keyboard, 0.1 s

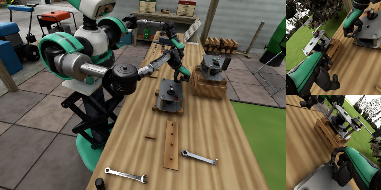R 256 485 753, 0 100 0, 97 0 25, 1, tips 8 35 107, 26 57 107, 6 44 76, -10 41 68, -21 40 61. L 258 424 978, 0 100 0, -76 0 65, 21, tips 17 -22 107, 17 -72 108, 6 -44 74, -10 -40 66, -22 -39 59. Base. Camera 1447, 3 62 78, 100 -5 0

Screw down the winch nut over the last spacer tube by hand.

R> x1 thumb 1 0 0 index -2 0 0 L> x1
